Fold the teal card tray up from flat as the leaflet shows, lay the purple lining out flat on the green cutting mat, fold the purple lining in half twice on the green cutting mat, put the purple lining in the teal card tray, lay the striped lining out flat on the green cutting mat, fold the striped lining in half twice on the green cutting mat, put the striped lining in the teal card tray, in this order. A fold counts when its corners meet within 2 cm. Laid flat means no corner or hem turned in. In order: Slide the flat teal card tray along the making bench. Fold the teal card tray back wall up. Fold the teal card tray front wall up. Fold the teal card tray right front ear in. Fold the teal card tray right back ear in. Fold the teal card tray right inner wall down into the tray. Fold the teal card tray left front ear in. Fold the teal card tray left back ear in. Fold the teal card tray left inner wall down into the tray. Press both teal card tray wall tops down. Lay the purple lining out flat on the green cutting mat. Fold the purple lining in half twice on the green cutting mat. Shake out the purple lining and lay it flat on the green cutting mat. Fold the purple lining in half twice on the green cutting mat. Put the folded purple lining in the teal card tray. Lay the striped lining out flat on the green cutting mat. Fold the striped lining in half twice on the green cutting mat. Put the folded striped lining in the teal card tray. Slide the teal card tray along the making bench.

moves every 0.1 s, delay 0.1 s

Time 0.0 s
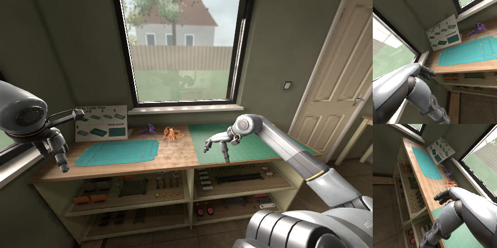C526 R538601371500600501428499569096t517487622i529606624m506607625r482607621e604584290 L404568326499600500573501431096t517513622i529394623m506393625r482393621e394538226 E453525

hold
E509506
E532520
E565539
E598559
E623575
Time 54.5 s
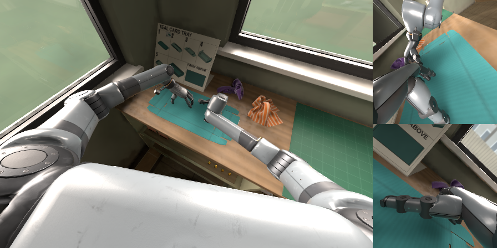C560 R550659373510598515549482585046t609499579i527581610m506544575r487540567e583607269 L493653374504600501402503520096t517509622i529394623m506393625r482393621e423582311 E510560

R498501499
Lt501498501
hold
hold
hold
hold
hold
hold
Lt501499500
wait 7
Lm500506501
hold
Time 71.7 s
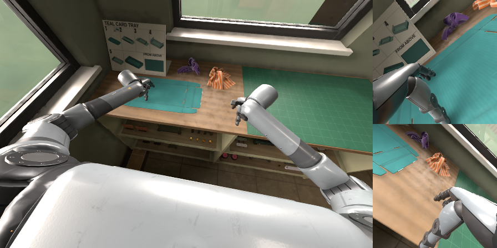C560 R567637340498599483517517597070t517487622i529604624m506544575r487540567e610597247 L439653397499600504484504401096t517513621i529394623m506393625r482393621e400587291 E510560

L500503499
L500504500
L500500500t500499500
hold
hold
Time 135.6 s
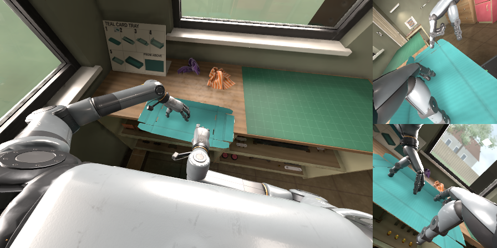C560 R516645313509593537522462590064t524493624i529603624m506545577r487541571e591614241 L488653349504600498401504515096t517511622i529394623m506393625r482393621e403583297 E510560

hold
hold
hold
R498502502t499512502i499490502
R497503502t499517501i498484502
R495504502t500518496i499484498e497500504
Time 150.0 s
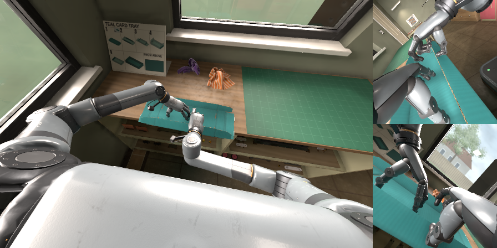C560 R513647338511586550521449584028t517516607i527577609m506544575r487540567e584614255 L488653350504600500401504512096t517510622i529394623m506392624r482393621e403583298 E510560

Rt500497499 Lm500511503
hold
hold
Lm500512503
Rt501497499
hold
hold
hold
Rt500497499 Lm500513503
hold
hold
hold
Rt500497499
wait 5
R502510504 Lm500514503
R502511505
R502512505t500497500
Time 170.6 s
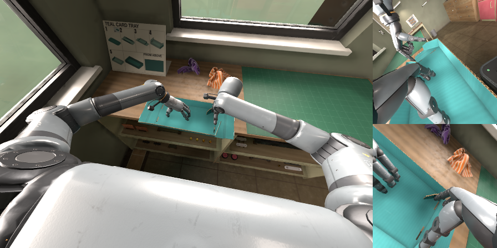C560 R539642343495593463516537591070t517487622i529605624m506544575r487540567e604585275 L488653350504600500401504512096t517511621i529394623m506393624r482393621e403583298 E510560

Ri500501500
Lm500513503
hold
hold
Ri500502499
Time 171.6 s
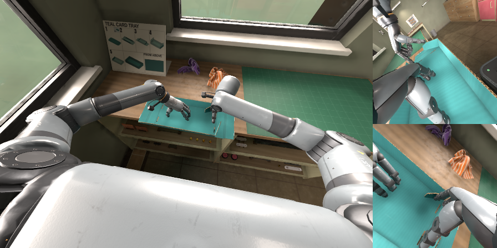C560 R538642344494593463516537591071t517487622i529606624m506544575r487540567e602585277 L488653350504600500401504512096t517511621i529394623m506393624r482393621e403583298 E510560

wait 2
Lm500513503
Ri500499500
hold
Lm500512504
hold
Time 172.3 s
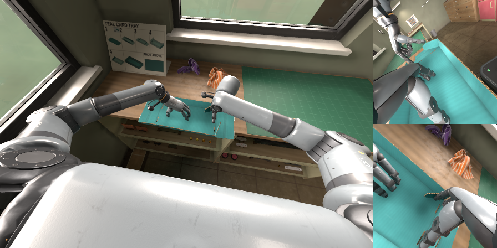C560 R538642344494593463516537591070t517487622i529605624m506544575r487540567e602585277 L488653350504600500401504512096t517511622i529394623m506393624r482393621e403583298 E510560

Ri500501500
hold
hold
Lm500512502
hold
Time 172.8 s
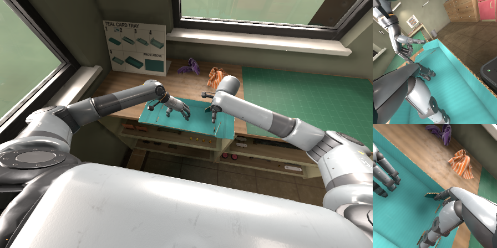C560 R538642344495593463516537591071t517487622i529606624m506544575r487540567e602585277 L488653350504600500401504512096t517510622i529394623m506393625r482393621e403583297 E510560

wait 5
Ri500499500
hold
Lm500511502
hold
Ri500501499
hold
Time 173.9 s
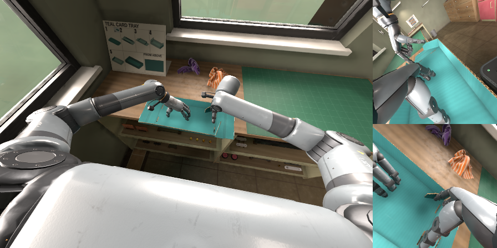C560 R538642344494593463516537591070t517487622i529604624m506544575r487540567e602585277 L488653350504600500401504512096t517510622i529394623m506393625r482393621e403583298 E510560

hold
R502501500i500499500
R506501496i500497501e508496494
R510500493i500498501
R512500492i500501500
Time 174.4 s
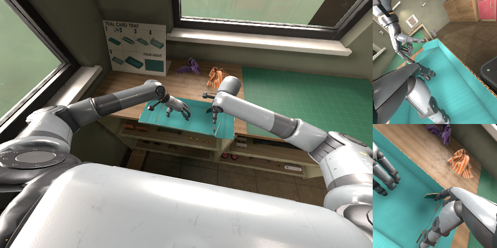C560 R539642343495593464516537592069t517487622i529603623m506544575r487540567e604585275 L488653350504600499401504512096t517510622i529394623m506393624r482393621e403583298 E510560

R515501494i500503500
R518501496
R519501499
R518501501
R513498503501498500500
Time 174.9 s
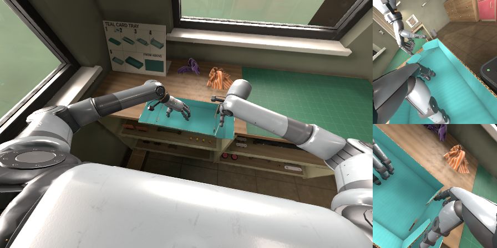C560 R548642339495593464516537592070t517487622i529605624m506544575r487540567e610583269 L488653350504600500401504512096t517510622i529394623m506393624r482393621e403583298 E510560

R510494503503496500500
R509490502505494500500 Lm500511503
R509490501506491499500
R509492500507488500500
R509494499508487502500
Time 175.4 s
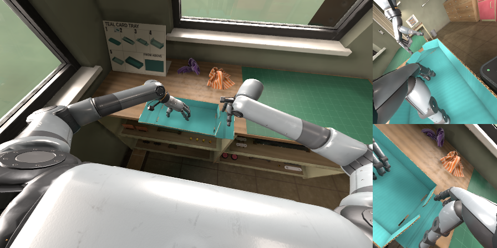C560 R555637339498595470507530595070t517487622i529605624m506544575r487540567e616579264 L488653350504600499401504512096t517510622i529394623m506393624r482393621e403583298 E510560

R508497497508487503500 Lm500511503
R507500496507486503500
R507502495507486503500
R506503496507487503500e511487480
R503503498504492502500
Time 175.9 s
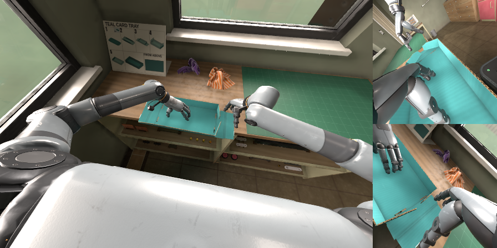C560 R560635336499599485481515597070t517487622i529605624m506544575r487540567e623574252 L488653350504600499401504512096t517510622i529394623m506393625r482393621e403583298 E510560

hold
R499502503500500500500
hold
hold
hold
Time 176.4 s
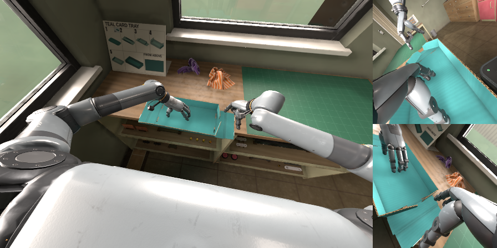C560 R560636335499599489474510596070t517487622i529605624m506544575r487540567e624572249 L488653350504600500401504513096t517510622i529394623m506393625r482393621e403583298 E510560

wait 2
R502502500503494502500t500507502i500497501
R505503496506488503500t499512502i499492501
R507503494508486503500t499514502i499489501
R507503495508486503500i499488500
R506503495507486504500i499489494
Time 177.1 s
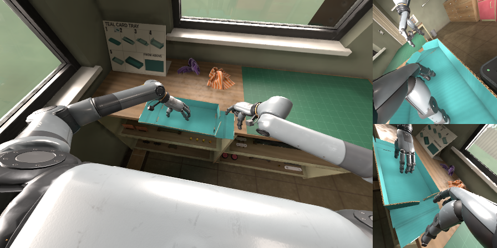C560 R563636332495600500456498590051t516500624i528593625m506544575r487540567e627566242 L488653350504600500401504513096t517510622i529394623m506393625r482393621e403583298 E510560

R506503495507486504500i499489489
R506504495507486503500t500488498i499489485
R506504496507486503500t500497499i500495499m500500499r500500499
R505505496507486504500t500497499i500500499m500501500r500500499
R505506495507487504500t500507499i500498496m500501500r500501500
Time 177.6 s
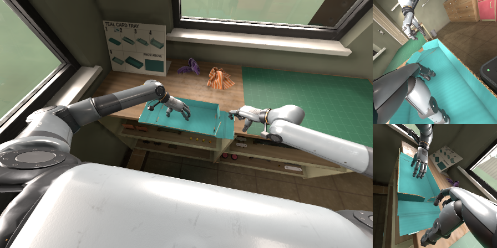C560 R566637329488599511436484575048t517497624i527580615m506544575r487540566e629559238 L488653350504600500401504513096t517510622i529394623m506393625r482393621e403583298 E510560

R504508496505488504500t500508494i500498493m500500501r500500501
R502509497503489504500t500509491i500498496
R499509497502489505500t501511486i500500499m500499500
R497510495502488506500t501512494i500495499m500500499r500500499
R497512495502486507500t500512501i499489497m500499497r500500497
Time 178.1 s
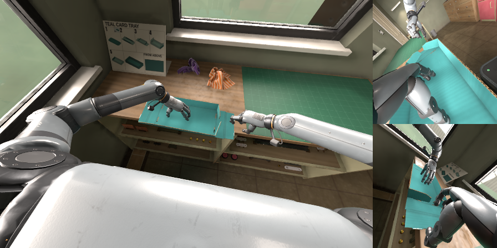C560 R567641326477596516424472558032t517512613i527577609m506544575r487540567e629554239 L488653350504600499401504513096t517510622i529394623m506393625r482393621e403583298 E510560

R498513495503485507500t500500497i500501500m500500499r500500499
R498513495503485508500t500498494m500500501r500500501
R498513494503485508500
R498513495503486507500
R498512496503487506500
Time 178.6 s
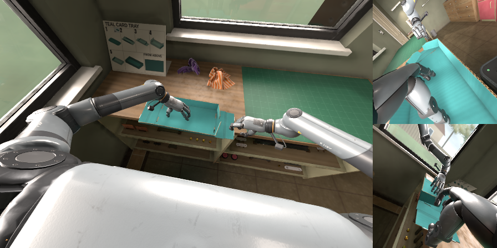C560 R565648321458590514416456531028t518515608i527577609m506544575r487540567e626572237 L488653350504600500401504513096t517510622i529394623m506393625r482393621e403583298 E510560

R499510497502489505500
R499509498501492504500
R499508499501494503500
R499505500
hold
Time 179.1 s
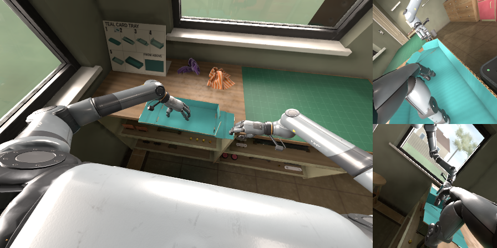C560 R565651318450586511416449518028t518515608i527577609m506544575r487540567e624578239 L488653350504600500401504513096t517510622i529394623m506393625r482393621e403583298 E510560

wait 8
Lm500511502
hold
hold
hold
Lm500511503
hold
hold
hold
hold
R499504503
R499507503 Lt499498500
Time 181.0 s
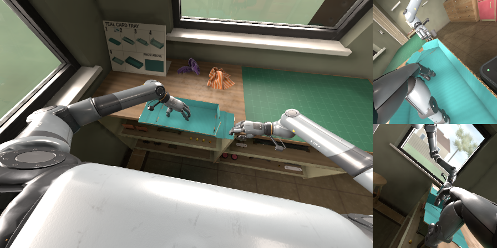C560 R565651318450586511416449518028t518515608i527577609m506544575r487540567e624578239 L488653350504600500401504513096t517510622i529394623m506393624r482393621e403583298 E510560

R499510503
R499512502
R498513502
R496513503
R494511504
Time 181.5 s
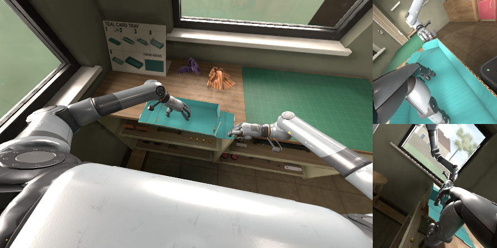C560 R564657318450586510416449518028t518515608i527577609m506544575r487540567e622582240 L488653350504600500401504513096t517510622i529394623m506393624r482393621e403583298 E510560

R492509505e498503506
R490506505 Lm500511504
R488504505
R488502505
R489501505 Lm500511503
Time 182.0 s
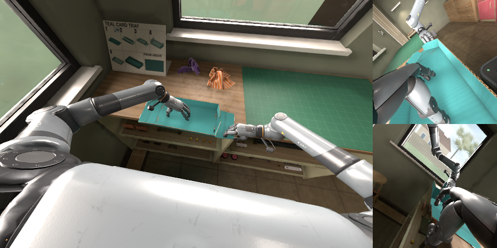C560 R559660320450586510416449518028t518515608i527577609m506544575r487540567e621584243 L488653350504600500401504513096t517510622i529394623m506393625r482393621e403583298 E510560

R491501504 L494521496
R492501504
R496498504 Lm500511502
R499494503
R500491503
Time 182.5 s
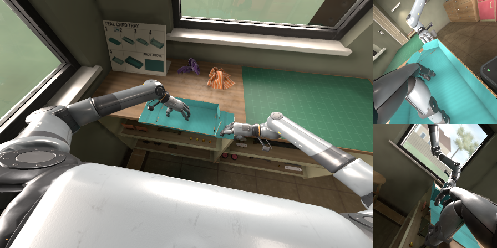C560 R556658320451586511416449518028t518515608i527577609m506544575r487540567e621584243 L488653350504600500401504513096t517510622i529394623m506393625r482393621e403583297 E510560

R499490503
R499489503 Lt498497500
R499487504
R497485504t499500500
R496485505
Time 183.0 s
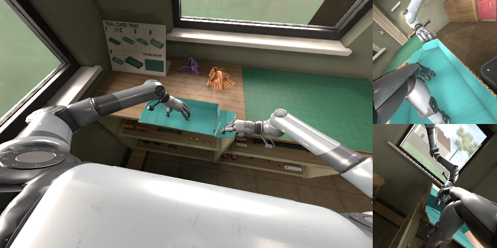C560 R555651321451586511416449518029t518515608i527577609m506544575r487540567e622580242 L488653350504600500401504513096t517511621i529394623m506393625r482393621e403583297 E510560

R494485505e504489503
R492485505
R491484506
R490485507
R489487507 Lt499497501
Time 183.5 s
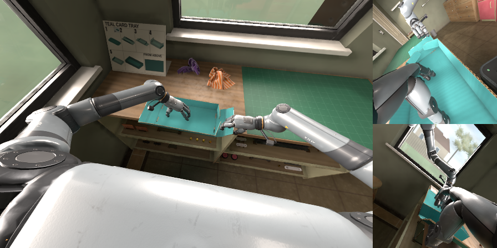C560 R552643322450586511416449518029t517515608i527577609m506544575r487540567e624576243 L488653350504600500401504513096t517510621i529394623m506392625r482393621e403583297 E510560

R487488506
R486489506t499501499
R485490507 Lm500511502
R484492507
R483494507
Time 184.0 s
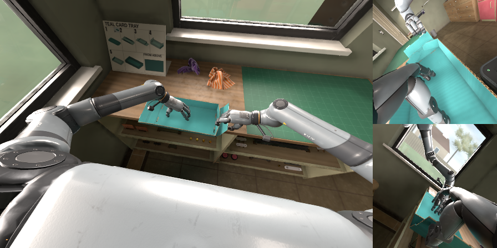C560 R544636324450586511416449518029t517515608i527577609m506544575r487540567e624574246 L488653350504600500401504513096t517511621i529394623m506393624r482393621e403583297 E510560

R484495507t500501500
R485496507
R486498506e498498509
R488499506 Lm500511503
hold
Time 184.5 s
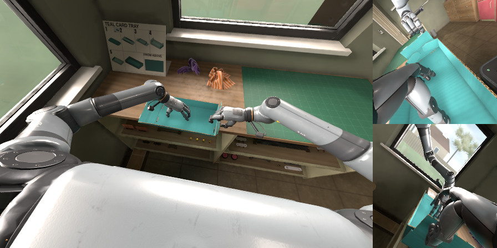C560 R537634326450586510416449518028t517515608i527577609m506544575r487540567e623575249 L488654350504600500401504513096t517511622i529394623m506393624r482393621e403583297 E510560

R497501503
Lm500511503
hold
hold
hold
Rt500500499
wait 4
Lm500511504
Rt500499500
hold
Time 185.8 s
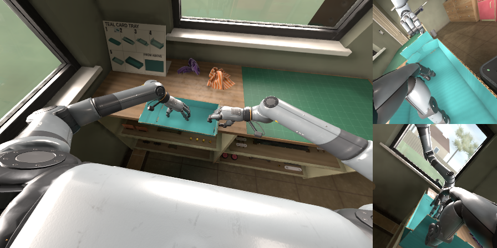C560 R536634327450586511416449518028t517516608i527577609m506544575r487540567e623575250 L488654350504600500401504513096t517510622i529394623m506393625r482393621e403583297 E510560

Lm500511503
hold
Rt501500500
Lt500498500m500511502
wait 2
R497502504
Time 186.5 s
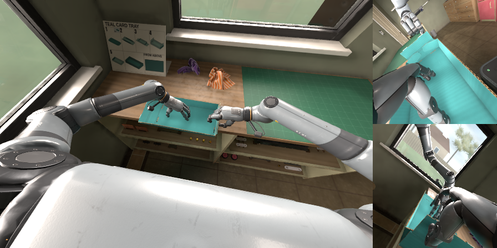C560 R536634327451586511416449518029t518515608i527577609m506544575r487540567e623575250 L488654350504600500401504513096t517511621i529394623m506393625r482393621e403583297 E510560

R495501504
R494501505
R492501506 Lm500511502
R491501506t499500500
R490501506 Lt499497501
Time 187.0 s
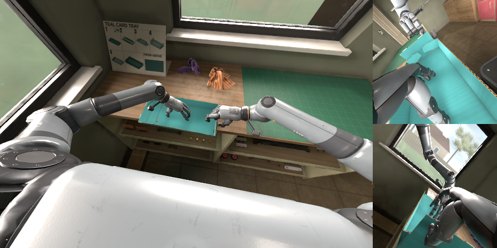C560 R533634328451586511416449518029t518515608i527577609m506544575r487540567e622575252 L488654350504600500401504513096t517511621i529394623m506393624r482393621e403583297 E510560

R490503506t499501500
R490504506
R490505506
R491506506t499501500 Lm500510503
R492506506
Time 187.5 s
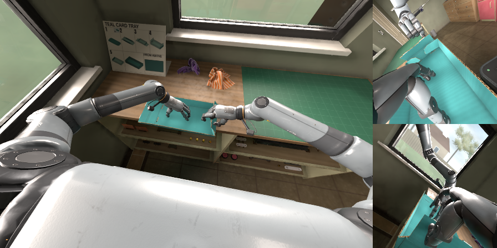C560 R529635329451586510416450518029t518515608i527577609m506544575r487540567e620577255 L488654350504600500401504513096t517511622i529394623m506393624r482393621e403584298 E510560

R493506506t498501500
R495505505 Lm500510503
hold
Lm500510503
hold
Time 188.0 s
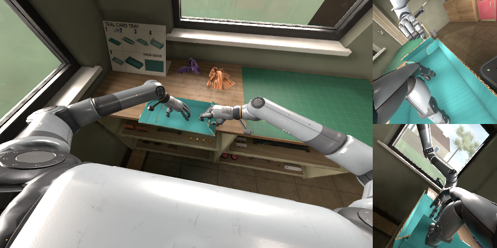C560 R527636330451586510416450518028t517516608i527577609m506544575r487540567e619578256 L488654350504600500401504513096t517511622i529394623m506393624r482393621e403583298 E510560

Rt499500500
hold
hold
Rt499499500
hold
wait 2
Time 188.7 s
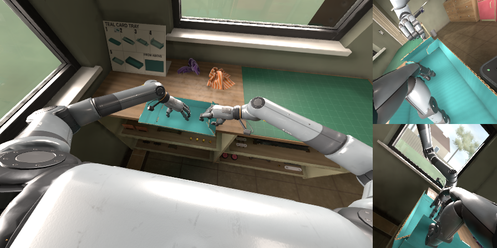C560 R527636330451586510416449518028t517515608i527577609m506544575r487540567e619578256 L488654350504600500401504513096t517510622i529394623m506393624r482393621e403583298 E510560

hold
hold
hold
Rt500499501
Lt500498500
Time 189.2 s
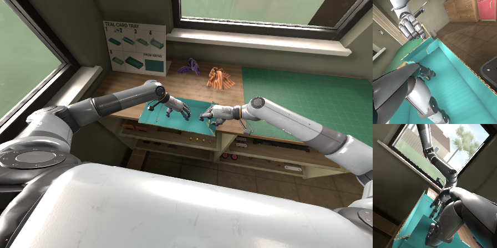C560 R527636330451586510416449518028t517515608i527577609m506544575r487540567e619578257 L488654350504600500401504513096t517510622i529394623m506393624r482393621e403583298 E510560

hold
hold
hold
hold
hold
hold
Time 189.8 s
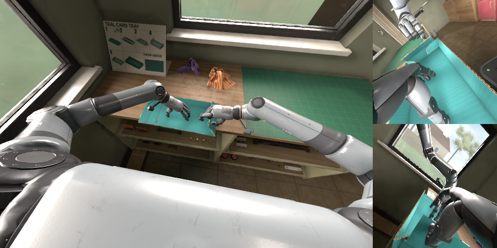C560 R527636330451586511416449518029t517515608i527577609m506544575r487540567e619578257 L488654350504600500401504513096t517510621i529394623m506393624r482393621e403583298 E510560

hold
Lm500511503
hold
hold
R500505503499500497500
R500507503498500494500
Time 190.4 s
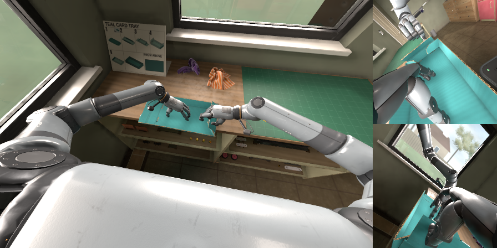C560 R527636330451587510415450518028t517515608i527577609m506544575r487540567e619578257 L488654350504600500401504513096t517510621i529394623m506393625r482393621e403583298 E510560

R500509504498500491500
R499511504497500489500
R498512504497500489500e499485516
R498512503497500489500
R498512503498500489500
